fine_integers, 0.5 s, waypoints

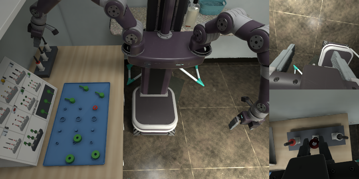R 31 -743 963, 1 -43 -90, -99 -10 3, 25. L 450 371 778, 0 0 -100, 0 -100 0, 94. Base. Camera 839 -183 1633, -59 0 -81, -1 100 1
3134,-74308,96263,20706,-18609,4387,2466,45033,37109,77762,-31416,0,33,9400,0,0,0

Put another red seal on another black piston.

3054,-74404,95392,20680,-18589,4381,1986,45061,37124,77736,-31398,1,46,9400,-8,-19,4
